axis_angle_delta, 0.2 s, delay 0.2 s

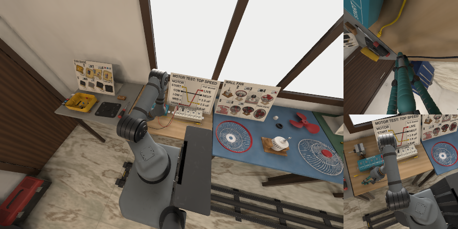R 368 -356 47, 77 -2 -64, -64 1 -77, 15. Base. Head -77 54. Camera -44 97 857, 13 -57 -81, -98 -22 0

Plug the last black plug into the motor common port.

position: -0.4 -0.5 1.8; rotation: 0.01 1.00 0.04 7.7; gripper: 0.0
base: 0.0 0.0 0.0
